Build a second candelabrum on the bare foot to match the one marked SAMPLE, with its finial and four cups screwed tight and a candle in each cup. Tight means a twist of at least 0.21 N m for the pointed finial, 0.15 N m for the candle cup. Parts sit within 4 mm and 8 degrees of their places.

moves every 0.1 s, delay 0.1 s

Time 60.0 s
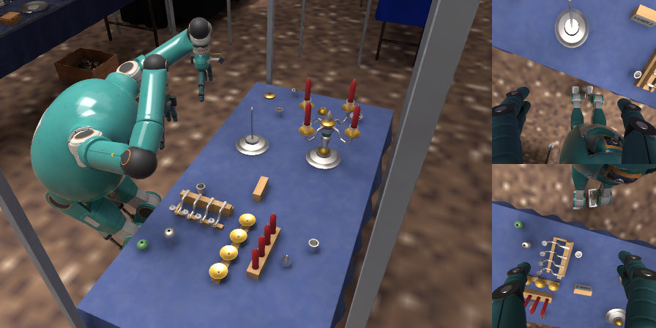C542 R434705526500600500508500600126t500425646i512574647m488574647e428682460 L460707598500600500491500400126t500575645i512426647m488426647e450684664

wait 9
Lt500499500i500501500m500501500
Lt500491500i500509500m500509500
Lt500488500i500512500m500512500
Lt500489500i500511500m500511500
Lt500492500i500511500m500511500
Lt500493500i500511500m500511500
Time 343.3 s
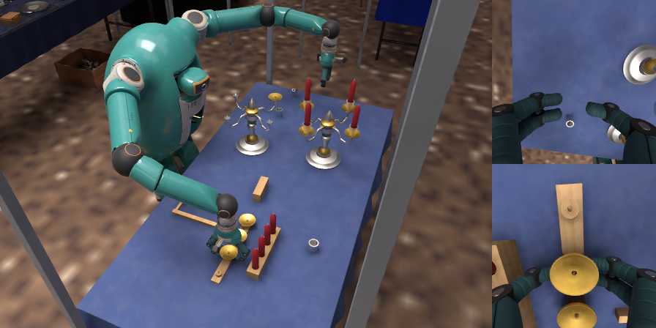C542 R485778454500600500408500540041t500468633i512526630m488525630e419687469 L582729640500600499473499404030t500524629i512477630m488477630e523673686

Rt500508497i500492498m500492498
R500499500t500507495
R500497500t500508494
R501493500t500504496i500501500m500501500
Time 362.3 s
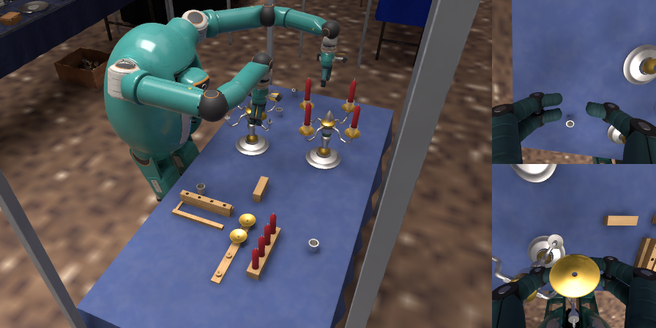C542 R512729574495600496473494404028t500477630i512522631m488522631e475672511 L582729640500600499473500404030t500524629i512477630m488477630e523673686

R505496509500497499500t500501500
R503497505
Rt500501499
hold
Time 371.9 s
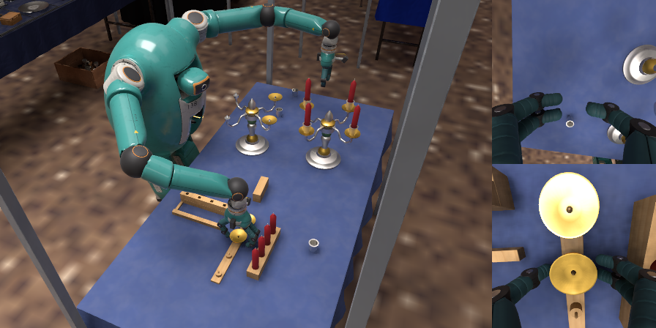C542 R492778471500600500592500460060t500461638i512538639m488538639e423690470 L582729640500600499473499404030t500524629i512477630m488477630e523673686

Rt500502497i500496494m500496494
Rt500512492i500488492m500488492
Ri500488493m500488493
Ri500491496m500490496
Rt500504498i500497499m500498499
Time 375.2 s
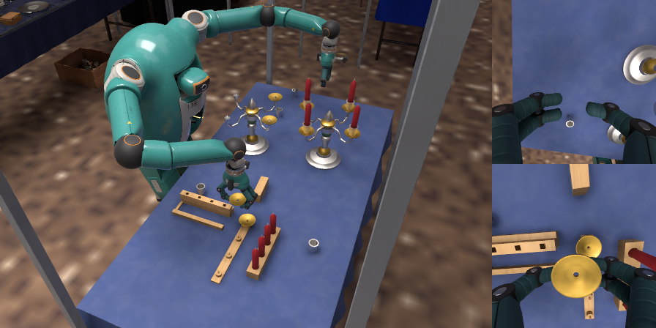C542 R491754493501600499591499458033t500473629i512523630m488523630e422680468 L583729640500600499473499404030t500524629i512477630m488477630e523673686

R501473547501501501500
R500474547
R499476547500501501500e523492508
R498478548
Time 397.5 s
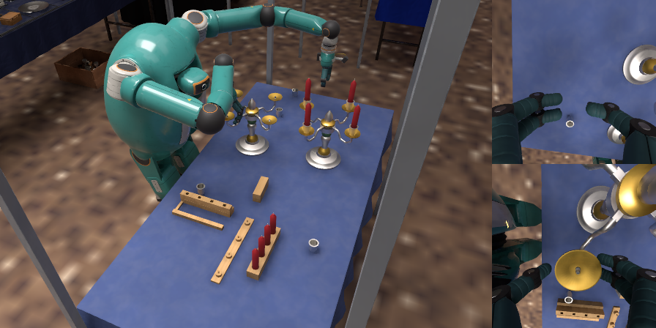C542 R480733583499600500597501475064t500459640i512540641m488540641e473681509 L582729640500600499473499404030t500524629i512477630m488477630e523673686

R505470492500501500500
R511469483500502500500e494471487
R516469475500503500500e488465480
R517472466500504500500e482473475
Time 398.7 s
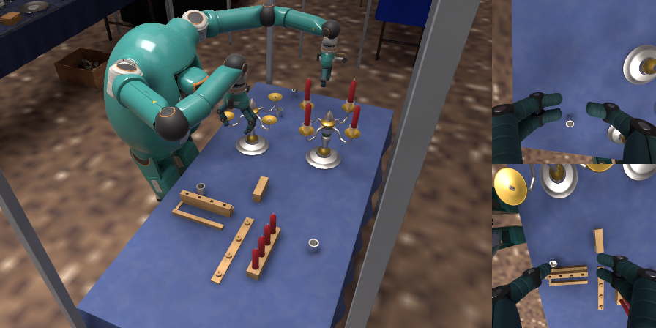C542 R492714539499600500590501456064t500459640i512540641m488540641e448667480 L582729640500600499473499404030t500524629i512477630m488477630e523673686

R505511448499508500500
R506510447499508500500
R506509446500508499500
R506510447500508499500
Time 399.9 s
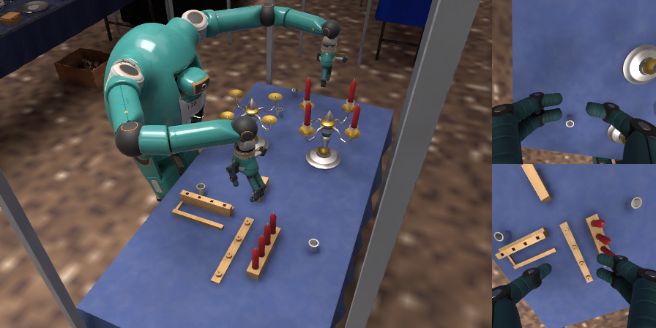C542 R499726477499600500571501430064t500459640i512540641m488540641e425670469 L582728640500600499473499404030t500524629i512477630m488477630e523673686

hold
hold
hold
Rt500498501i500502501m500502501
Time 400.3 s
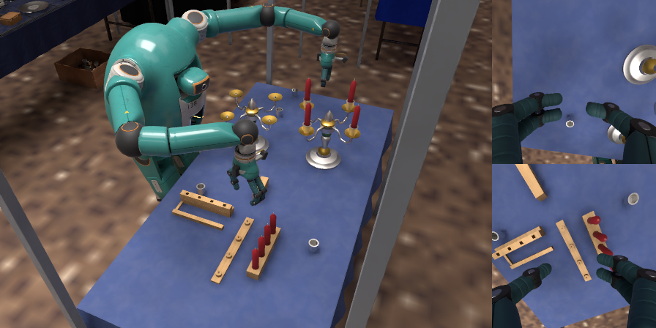C542 R499727474499600500570500429064t500459640i512540641m488540641e425670469 L582729640500600499473499404030t500524629i512477630m488477630e523673686

Rt500490505i500509505m500510505
Rt500478507i500519506m500522506
Rt500472505i500527505m500528505
Rt500477501i500524501m500519502
Rt500487499i500515499m500513499
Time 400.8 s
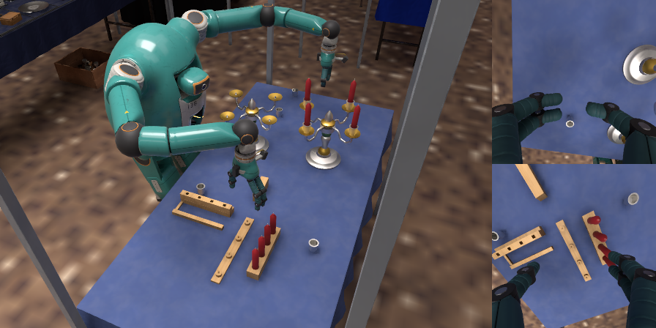C542 R499727474499600500570500429113t500434647i512564648m488565648e425670469 L582729640500600499473499404030t500524629i512477630m488477630e523673686

Rt500494499
hold
Ri500501500m500502500
B499498503
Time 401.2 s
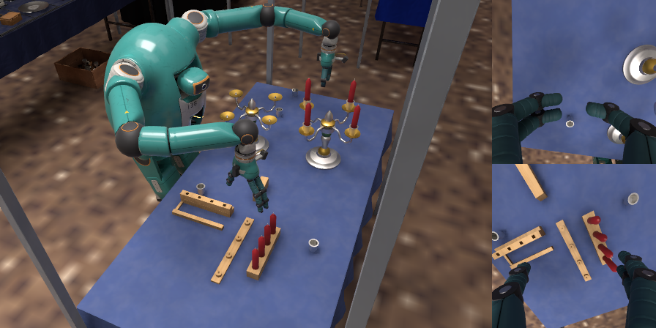C542 R499727474499600500570500429126t500425646i512573646m488573646e425670469 L582729640500600499473499404030t500524629i512477630m488477630e523673686

B498494511
B496489523
B493483534
B491477545
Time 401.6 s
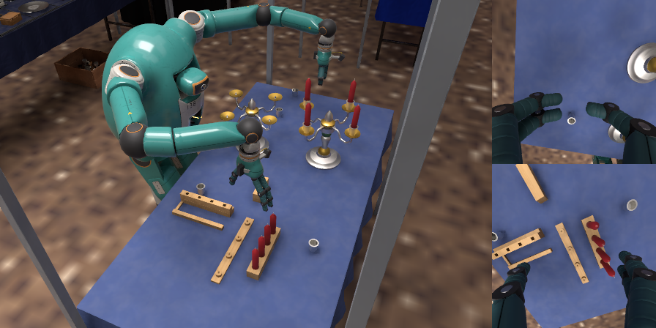C542 R503727475499600499573500432126t500425646i512574647m488574647e428670467 L578729645500600499478499403030t500524629i512477630m488477630e518673687

B490473554
B489469562
B488466567
B487464570
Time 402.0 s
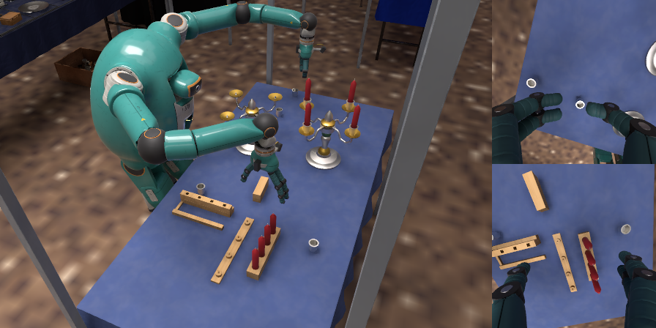C542 R515727481499600499584500445126t500425646i512574647m488574647e441670461 L560729662500600499495499400030t500524629i512477630m488477630e496673693

B487464572
B487464572
B488465570
B489467565
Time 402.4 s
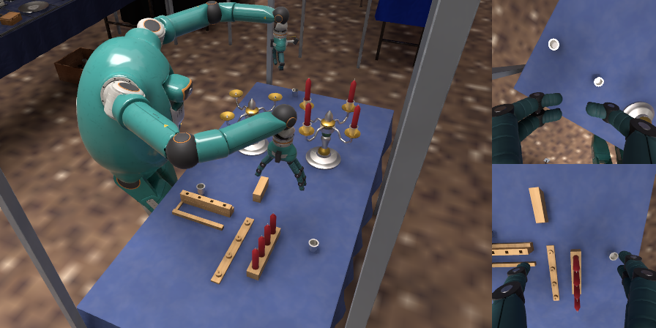C542 R528727492499600499594500465126t500425646i512574647m488574647e461670457 L533729678501600499516499401030t500524629i512477630m488477630e464673695

B490470559
B491475550
B492480540
B494486530
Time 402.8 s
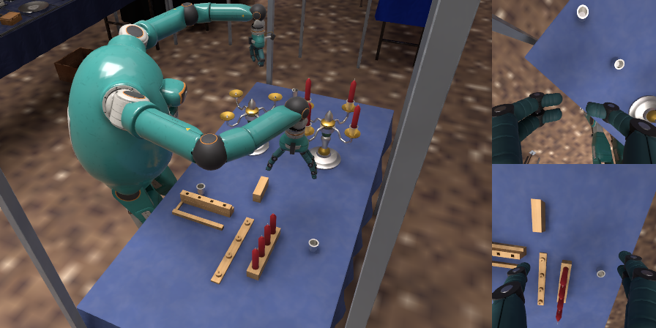C542 R536727500499600499598500480126t500425646i512574647m488574647e477670456 L513728685501600500531499405030t500524629i512477630m488477630e438673690

B496491519
hold
hold
hold
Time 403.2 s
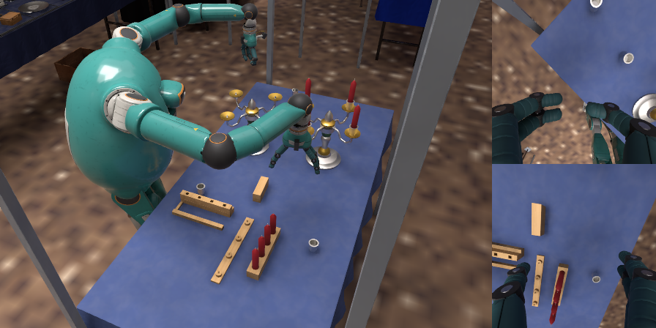C542 R539727505500600499599500486126t500425646i512574647m488574647e483670456 L504728688501600500537499407030t500524629i512477630m488477630e429673688

hold
hold
R500501498t500501500i500499500m500499500
R502505492500503500500t500510500i500491500m500491500
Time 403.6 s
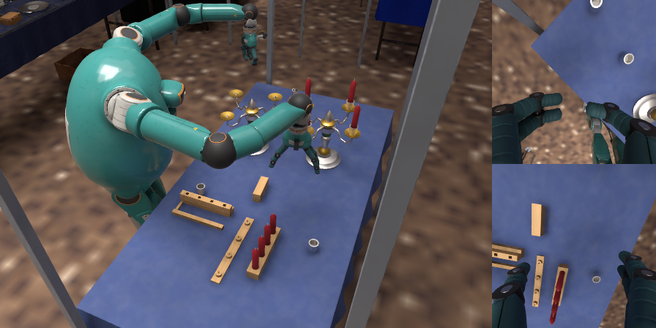C542 R539727505500600499599500486126t500425646i512574647m488574647e483670456 L504729688501600500537499407030t500524629i512477630m488477630e429673688

R505511483500506500500t500512500i500488500m500488500
R508520471500510500500t500511500i500489500m500489500
R511527462500513499500t500508499i500489499m500490499
R513531457500515499500t500507500i500489500m500489500
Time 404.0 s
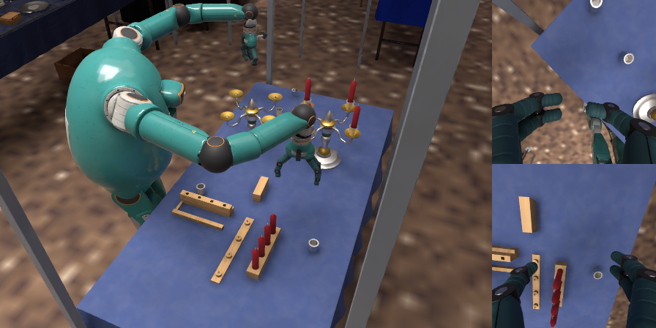C542 R542733496499600499597500475107t500437646i512561647m488562647e481671454 L504729688501600500537499407030t500524629i512477630m488477630e429673688

R514531456500515500500t500506500i500489500m500489500
R514530457500515500500t500506500i500488500m500488500
R513527461500514499500t500507500i500488500m500489500
R511524465500512499500t500507500i500488500m500489500
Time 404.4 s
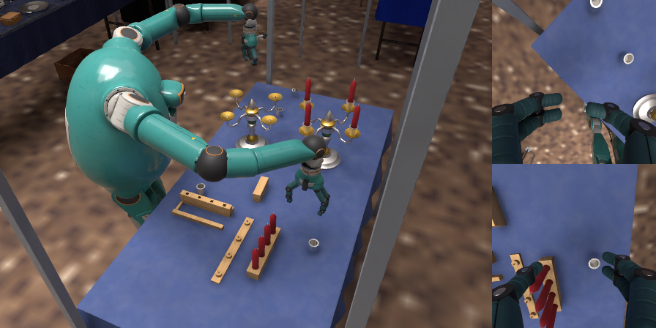C542 R547745479499600500590500456089t500444646i512550647m488550647e479676451 L504729688501600500537499407030t500524629i512477630m488477630e429673688

R510521470500510499500t500508500i500488500m500488500
R508517476500508499500t500509500i500495500m500495500
R506514482500506499500t500509500i500495500m500495500
R505509487499505500500t500509500m500496500
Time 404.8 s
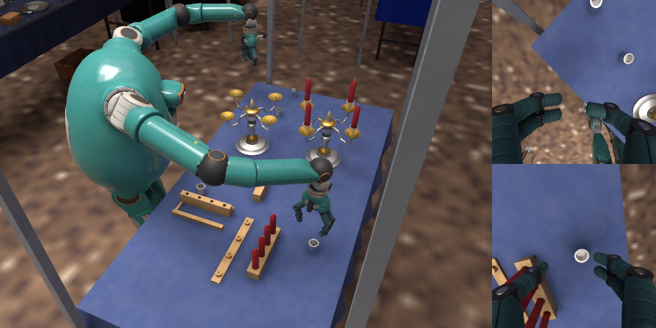C542 R552755465500600500581500441066t500454646i512537647m488538647e479681452 L504729688501600500537499407030t500524629i512477630m488477630e429673688

R503506492499503500500t500509500
R501503496t500502499i500496499m500496499
Rt500502500i500499500m500499500
R501500499t500503500i500497500m500497500
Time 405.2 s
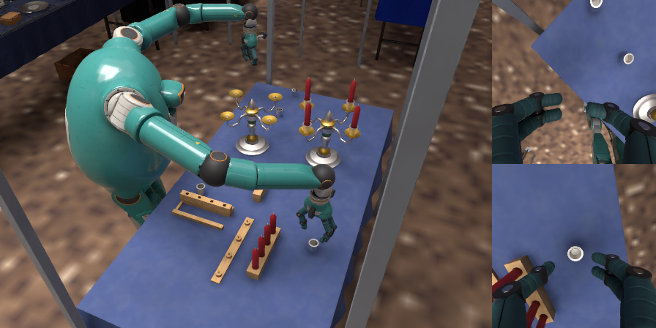C542 R553757462500600500579500438054t500462646i512533646m488533646e480683454 L504729688501600500537499407030t500524629i512477630m488477630e429673688

R501500500500501500500t500509499i500495499m500494499
Rt500502500i500499500m500499500
R500500500i500502500m500502500
hold
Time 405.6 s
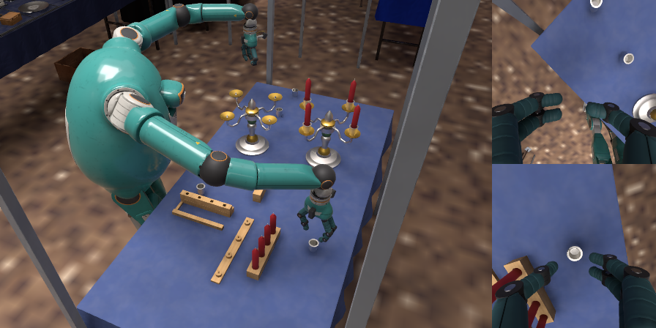C542 R553757462500600500578500438046t500467645i512531646m488530646e480683454 L504729688501600500537499407030t500524629i512477630m488477630e429673688

Rm500503500
R499501500
hold
hold
hold
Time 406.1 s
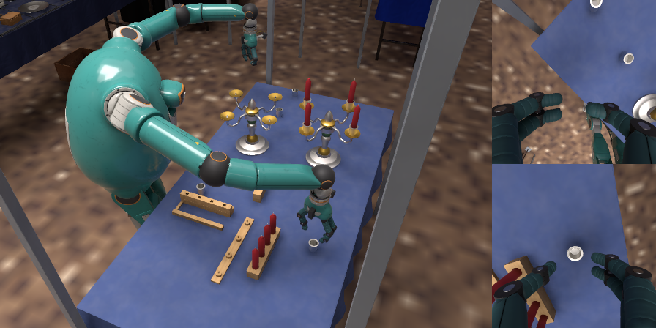C542 R553758462500600500578500438052t500465646i512533646m488534646e480683454 L504729688501600500537499407030t500524629i512477630m488477630e429673688

R500505500
R500512500
R499520500
R499525501
R500524501501499500500
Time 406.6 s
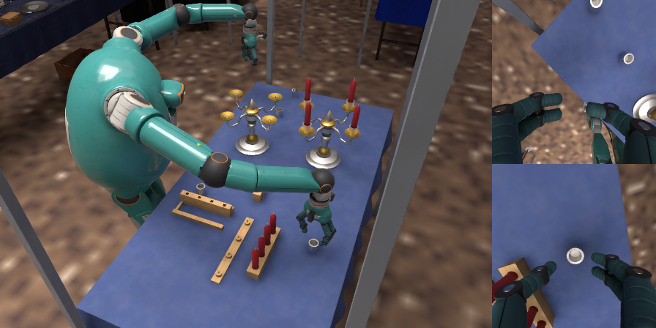C542 R553762461500600500578500438052t500465646i512533646m488534646e481686455 L504729688501600500537499407030t500524629i512477630m488477630e429673688

R501520500
R500515500
R499511500
R500506499
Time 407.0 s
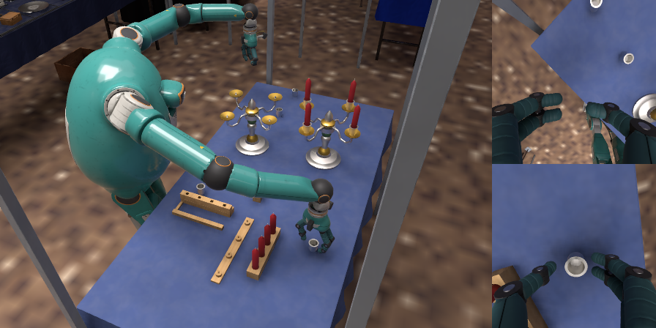C542 R553771462500600501579501438052t500465646i512533646m488534646e482691458 L504729688501600500537499407030t500524629i512477630m488477630e429673688

R501504500
hold
R500501500
Rt500504500i500496500m500496500
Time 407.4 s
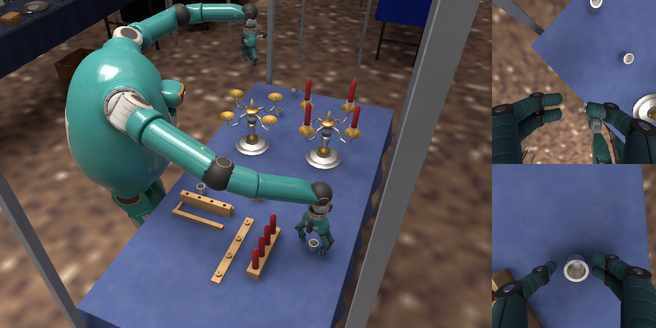C542 R553774462500600501579500438052t500465646i512533646m488534646e482692459 L504729688501600500537499407030t500524629i512477630m488477630e429673688

Rt500505500m500495500
Rt500505500i500495500
Rt500505500i500496500m500495500
Rt500505500i500495500m500495500
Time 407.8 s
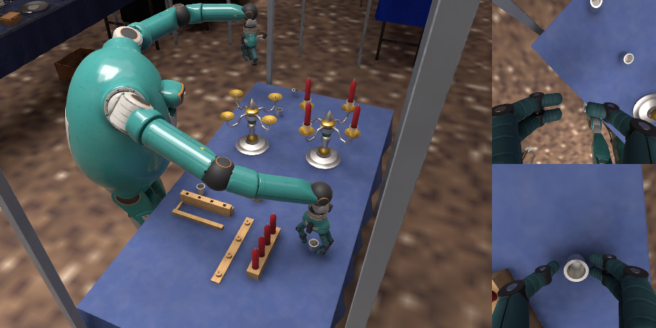C542 R553774462500600500579500438043t500469646i512529646m488530646e482692459 L504729688501600500537499407030t500524629i512477630m488477630e429673688

Rt500505500i500496500m500495500
Rt500505500i500496500m500495500
Rt500505500i500496500m500495500
Rt500505500i500496500m500495500
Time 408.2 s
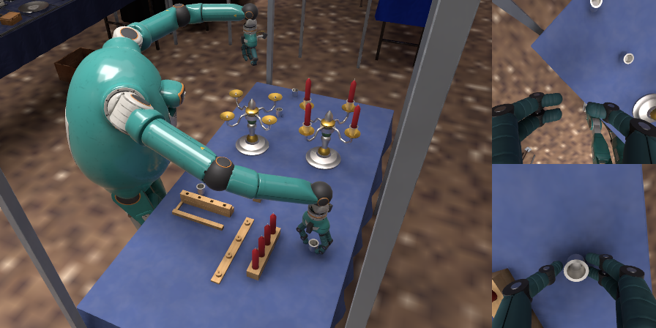C542 R553774462500600500579500438032t500475646i512525646m488524646e482692459 L504729688501600500537499407030t500524629i512477630m488477630e429673688

Rt500505500i500496500m500495500
Rt500505500i500496500m500495500
Rt500505500i500496500m500495500
Rt500504498i500498499m500497499
Rt500514494i500490497m500490496
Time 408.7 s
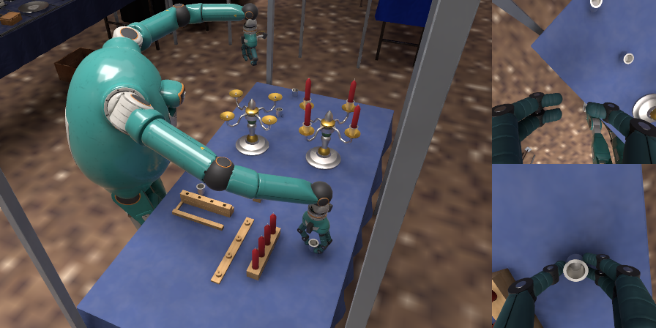C542 R553773461500600500579500438023t500480646i512521647m488520647e482692459 L504729688501600500537499407030t500524629i512477630m488477630e429673688

Rt500522489i500483494m500483493
R500499500t500525488i500481493m500480492
R500497500i500481493
R501493500t500523489
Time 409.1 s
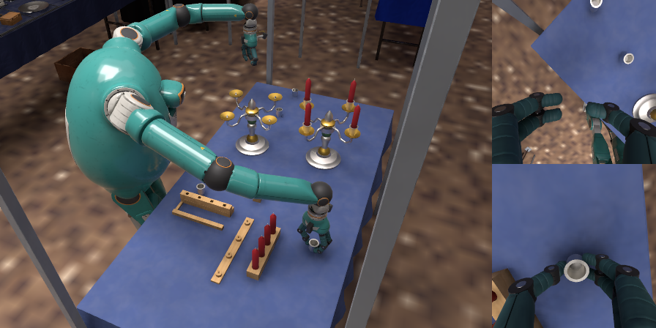C542 R553774462500600500579500438020t500483645i512520646m488519646e482692458 L504729688501600500537499407030t500524629i512477630m488477630e429673688

R501490500t500520491i500483494m500482494
R500485500t500516493i500487495m500486495
R500482500t500517493i500486495m500485495
R500485500t500519491i500484494m500483493
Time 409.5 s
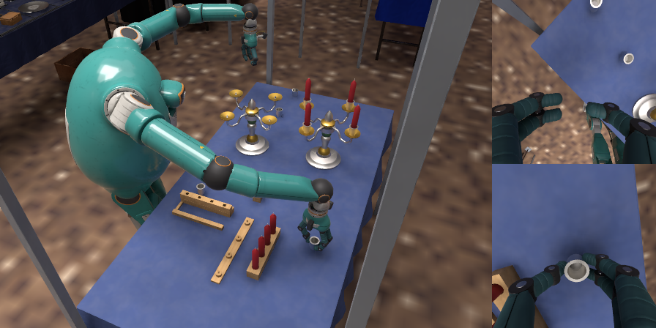C542 R553769462500600500579500438020t500483645i512520646m488519646e481690457 L504729688501600500537499407030t500524629i512477630m488477630e429673688

R500492500t500522490i500482493m500481492
R500496500t500523489i500481493m500480492
R500497500
hold
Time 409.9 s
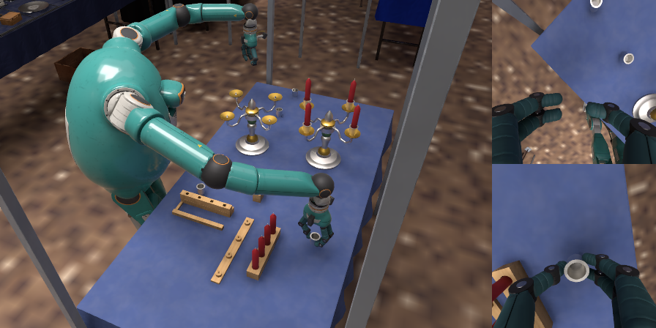C542 R553765462500600500579500438019t500483645i512520646m488519646e481687456 L504729688501600500537499407030t500524629i512477630m488477630e429673688

hold
hold
R496495509500497500500
R492488519500492499500
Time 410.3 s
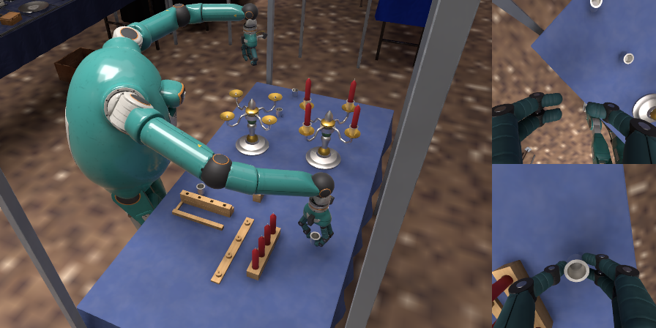C542 R553765462500600500579500439019t500483645i512520646m488519646e481687456 L504729688501600500537499407030t500524629i512477630m488477630e429673688

R486480529499487499500
R482476537500484499500
R481473542500482499500
R481472544500481499500
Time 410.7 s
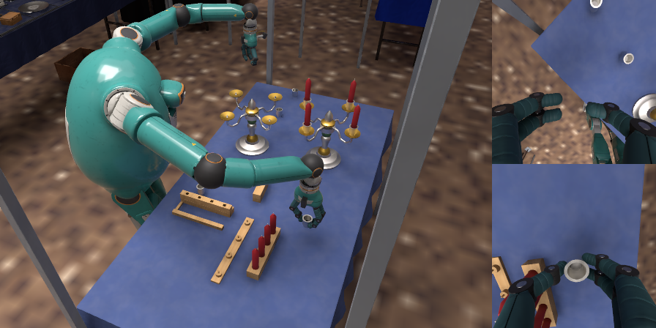C542 R548757473502600500588499453019t500483645i512520646m488519646e477682450 L504729688501600500537499407030t500524629i512477630m488477630e429673688

R482472545500481500500
R482472544500481500500
R481471543501480499500
R480470542501480499500
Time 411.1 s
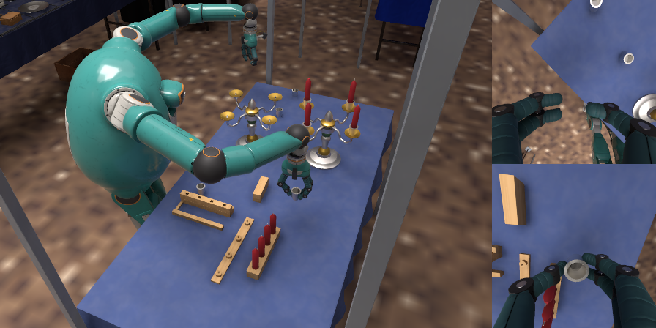C542 R538744495504600500599497484019t500483645i512520646m488519646e477676449 L504729688501600500537499407030t500524629i512477630m488477630e429673688

R480472542500481500500
R481476542500481501500
R482479541500481501500
R483480539500481501500e513493517
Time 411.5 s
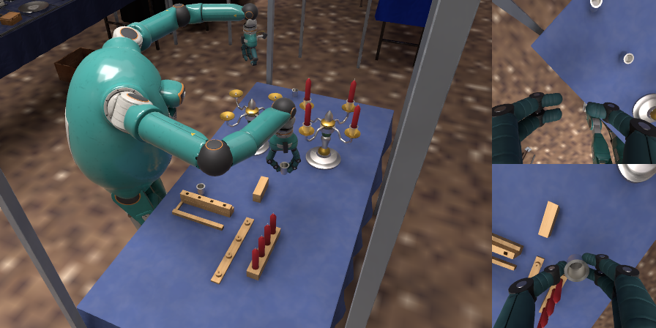C542 R530732513504600501599496513019t500483645i512520646m488519646e480673453 L504729688501600500537500407030t500524629i512477630m488477630e429673688

R484481538500481501500
R483481538500480501500
R483482538500480501500
R482482539500481501500
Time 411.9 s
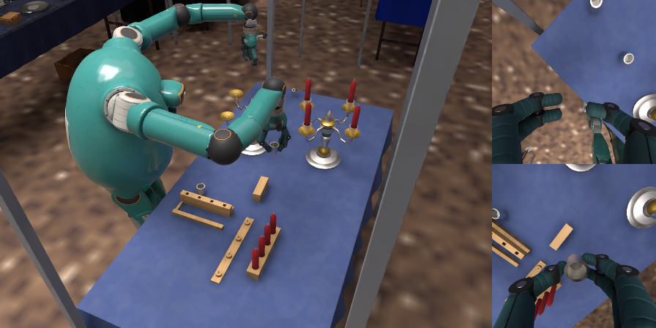C542 R522724530502600502591497542019t500483645i512520646m488518646e486670461 L504729688501600500537500407030t500524629i512477630m488477630e429673688

R480484539500481501500
R478487539500481500500
R474491539500481500500
R471495540500481500500
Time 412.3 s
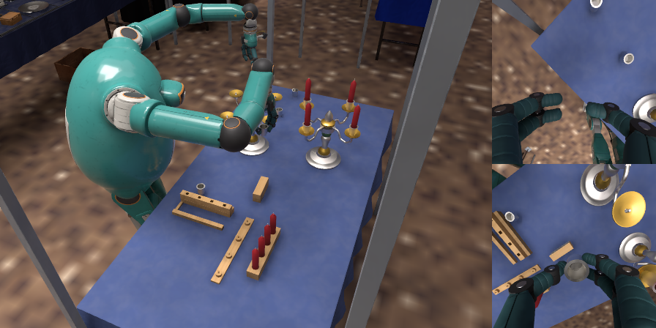C542 R513718547501600502575497566019t500483645i512520646m488518646e492669472 L504729688501600500537500407030t500524629i512477630m488477630e429673688

R469498541501481500500
R467499541501481500500
R468499540500482500500
R471499537500483500500
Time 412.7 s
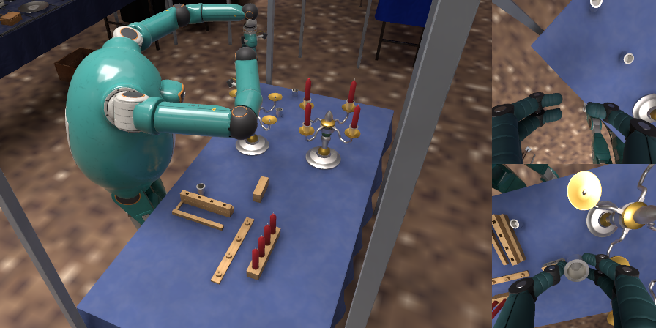C542 R499717564501600503553497585019t500483645i512520646m488518646e497670486 L504729688501600500537500407030t500524629i512477630m488477630e429673688

R476500531501485500500
R481501526501488500500
R485500519500491500500t500522490i500480492
R488499515500493500500
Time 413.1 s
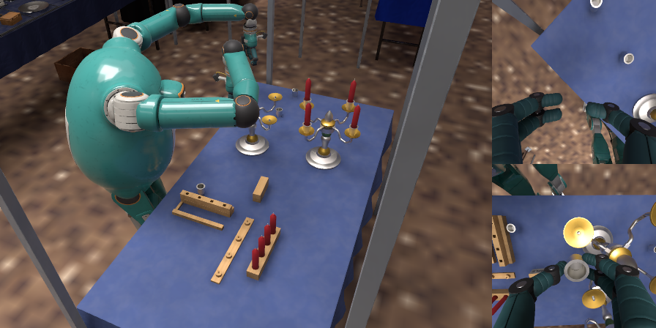C542 R489717577501600503534497594019t500483645i512520646m488518646e498670501 L504729688501600500537500407030t500524629i512477630m488477630e429673688

R492499510
R495500505501498500500
R498500502
R498500501500499500500
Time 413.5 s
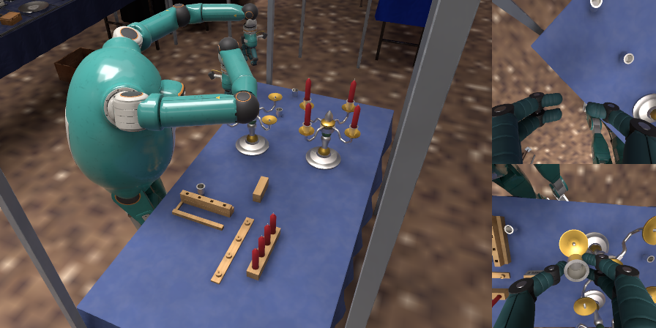C542 R486717581501600504529496596019t500483645i512520646m488518646e498670506 L504729688501600500537499407030t500524629i512477630m488477630e429673688

hold
hold
hold
R496503500
R492506501
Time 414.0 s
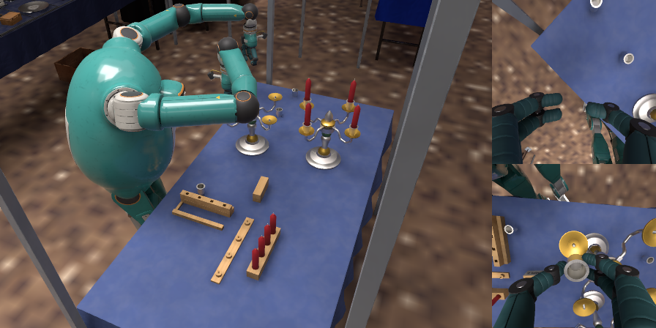C542 R485717581501600503528497596019t500483645i512520646m488518646e498670506 L504729688501600500537499407030t500524629i512477630m488477630e429673688

R489510503499500501500
R489511504
R493508503
R498504501
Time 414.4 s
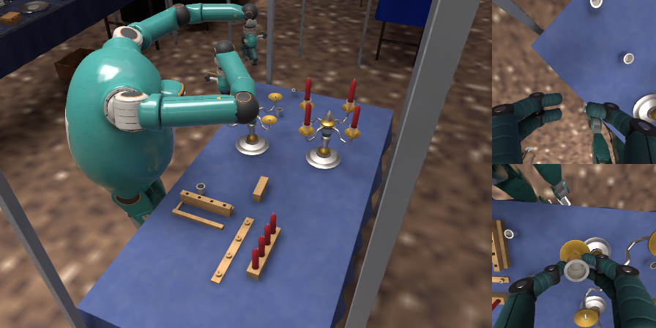C542 R481721582500600502528498596019t500483645i512520646m488518646e498672508 L504729688501600500537499407030t500524629i512477630m488477630e429673688

R500502500
hold
hold
hold
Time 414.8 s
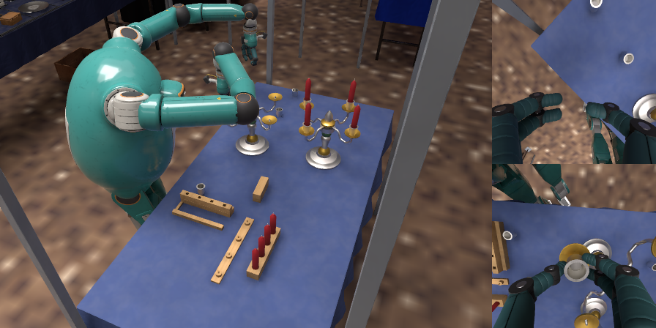C542 R480722582500600502528498596019t500483645i512520646m488518646e498673509 L504729688501600500537499407030t500524629i512477630m488477630e429673688

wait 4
R501499500
R501500500500500499500
R501501500
R500503500501500499500
R500504500
R500504499
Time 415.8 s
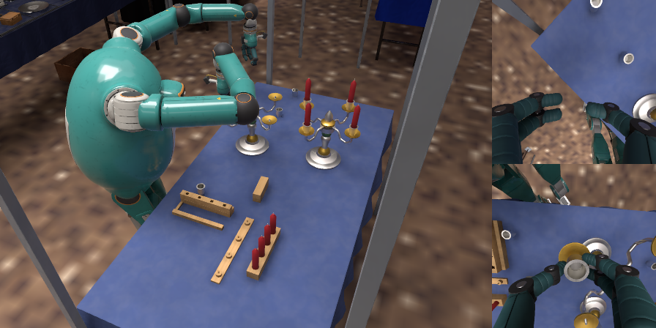C542 R481723582501600503528497596019t500483645i512520646m488518646e498673508 L504729688501600500537499407030t500524629i512477630m488477630e429673688

R500503499
R500503500
hold
hold
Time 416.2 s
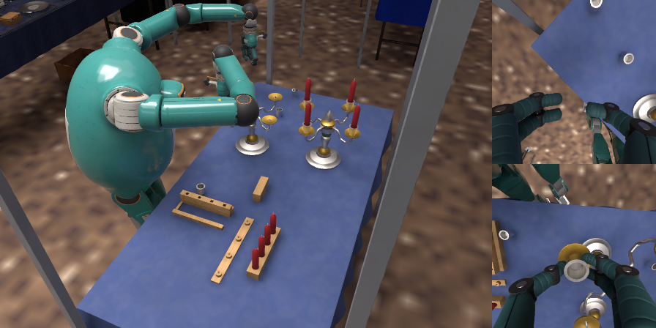C542 R481724582501600503528496596019t500483645i512520646m488518646e498674508 L504729688501600500537499407030t500524629i512477630m488477630e429673688

hold
R500499500498500501500
R500498501496500501500
hold
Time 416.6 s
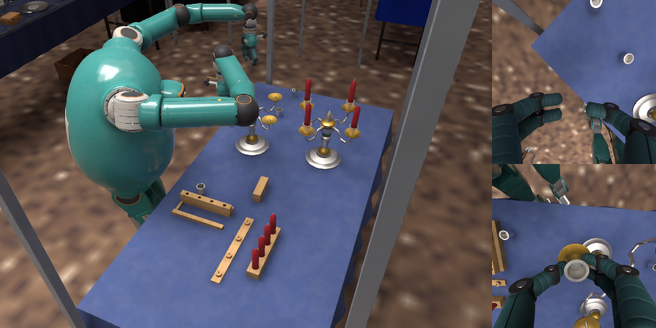C542 R481724582501600502528498596019t500483645i512520646m488518646e498674509 L504729688501600500537499407030t500524629i512477630m488477630e429673688

hold
hold
R499499500500522500500t500527487i500477490m500477490
R499499500500544500500t500528486i500476489m500476489
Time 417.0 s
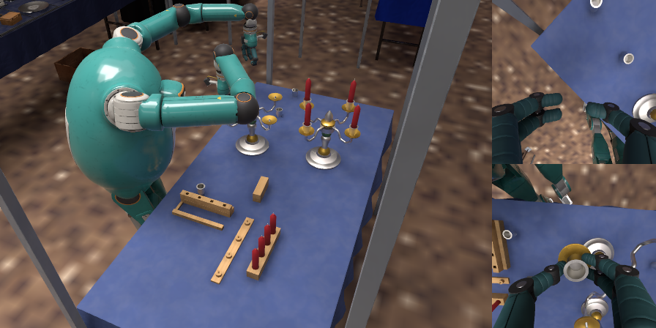C542 R481724582500600500528500596019t500482645i512519646m488518646e498674510 L504729688501600500537499407030t500524629i512477630m488477630e429673688

R498499501500553500500t500529485
R498499501500553500500
R498499501500553500500i500476489
R498499501500553500500
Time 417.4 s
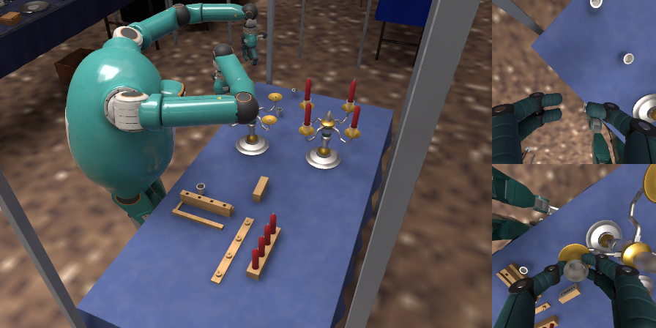C542 R480724583500600500585500553019t500483645i512519646m488518646e498674510 L504729688501600500537499407030t500524629i512477630m488477630e429673688

R499499502500553500500e500496501
R499499502500553500500
R499499502500553500500
R500499502500554500500
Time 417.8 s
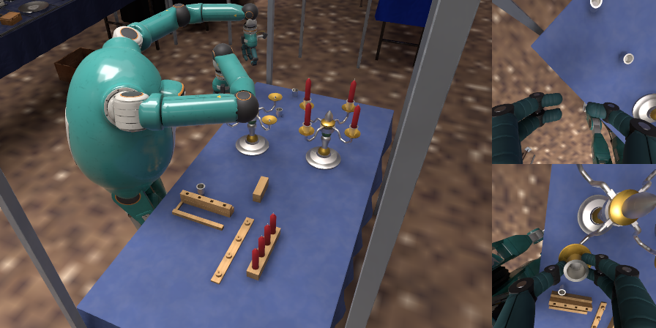C542 R480724583500600499597500476019t500483645i512519646m488518646e498673511 L504729688501600500537499407030t500524629i512477630m488477630e429673688

R500499502500553500500
R500498502501553500500
R501498502501554500500
R501499501500554500500
